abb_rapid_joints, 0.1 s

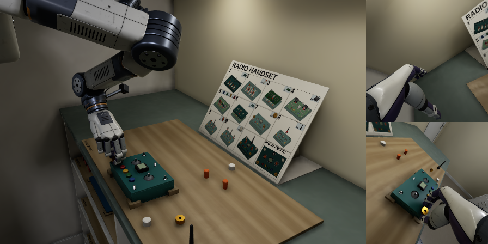R joints 69 27 -124 119 59 -101 -166, 305 -189 68, 0 0 -100, 3 -100 0, 23, tips 15 28 125, 23 65 125, 7 65 125, -10 41 66, -22 39 60. L joints 94 37 -107 90 -122 56 -113, 664 167 268, 0 0 -100, -100 1 0, 96, tips 15 12 123, 21 -106 124, 4 -106 125, -13 -106 122, -28 -104 102. Torso joints 891. Base. Camera 21 -934 509, 53 75 -39, 82 -58 0
T_ROB_R: MoveAbsJ [69.2,26.5,-123.8,118.5,59.0,-100.7,-165.7], vmax, fine, tool0;
T_ROB_R: g_MoveTo 22.7;
T_ROB_R: Set_thumb [14.6,27.5,124.7];
T_ROB_R: Set_index [23.5,65.2,125.2];
T_ROB_R: Set_middle [6.7,65.2,125.4];
T_ROB_R: Set_ring [-10.0,40.7,65.8];
T_ROB_R: Set_little [-21.6,39.3,59.6];
T_ROB_L: MoveAbsJ [93.6,37.0,-106.9,89.8,-122.0,55.6,-113.4], vmax, fine, tool0;
T_ROB_L: g_MoveTo 96.0;
T_ROB_L: Set_thumb [15.0,12.1,123.1];
T_ROB_L: Set_index [21.1,-105.7,124.2];
T_ROB_L: Set_middle [4.0,-106.2,125.3];
T_ROB_L: Set_ring [-12.6,-105.9,121.6];
T_ROB_L: Set_little [-28.2,-104.4,102.2];
Set_torso [890.9];
Set_base [0.0,0.0,0.0];

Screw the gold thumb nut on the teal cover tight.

T_ROB_R: MoveAbsJ [69.5,25.8,-124.9,119.1,57.7,-101.0,-166.9], vmax, fine, tool0;
T_ROB_R: g_MoveTo 22.6;
T_ROB_R: Set_thumb [14.5,27.8,124.7];
T_ROB_R: Set_index [23.5,65.7,125.2];
T_ROB_R: Set_ring [-10.1,40.4,65.2];
T_ROB_R: Set_little [-21.4,39.3,59.7];
T_ROB_L: MoveAbsJ [93.6,37.0,-106.9,89.7,-122.0,55.6,-113.5], vmax, fine, tool0;
T_ROB_L: Set_thumb [15.0,12.0,123.1];
Set_base [0.0,0.1,0.0];
